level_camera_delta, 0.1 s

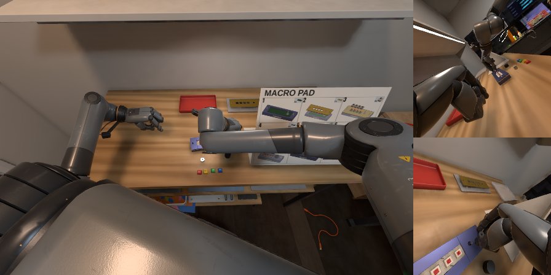R 84 556 382, 0 100 0, 80 0 61, 11, tips 17 32 123, 24 58 125, 6 60 125, -13 40 66. L -195 532 406, 53 85 6, -84 53 -10, 0, tips 23 -44 81, 23 -47 124, 6 -44 75, -13 -41 67. Head 22 56. Camera 598, 0 83 56, 100 0 0

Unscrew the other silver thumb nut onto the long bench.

R500500499500485500489t501506499i500498499m500497499r500501498 L500500500t500500500i500500500m500500501r500500500
